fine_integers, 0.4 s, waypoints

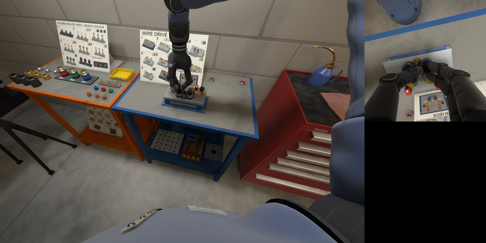R 705 -39 122, 0 0 -100, 57 82 0, 8, tips 0 -16 176, 15 15 178, -15 13 178. Base. Camera 133 -9 536, 63 -4 -77, -7 -100 0
70453,-3870,12170,-9325,-30000,9,823,0,-1638,17642,1517,1532,17779,-1517,1339,17782,0,0,0

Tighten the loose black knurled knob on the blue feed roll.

70470,-3905,12498,-3993,-31145,-24,2295,0,-2399,17635,1517,2242,17787,-1517,2206,17795,2,1,0
